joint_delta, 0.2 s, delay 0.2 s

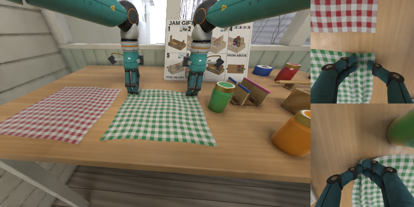R joints 86 29 -79 55 -92 79 43, 578 -101 15, 1 0 -100, -100 0 -1, 0, tips 0 -7 143, 12 7 145, -12 6 145. L joints 86 32 -81 55 -89 78 40, 581 126 17, 0 0 -100, 100 0 0, 23, tips 0 20 146, 12 -20 147, -12 -20 147. Torso joints 485. Base. Head 5 35. Camera 195 8 219, 82 7 -57, 9 -100 0

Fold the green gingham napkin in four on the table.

R499496499492499498496500t500526483i500478488m500480488 L498498499497498497499485t500492500i500507500m500508500
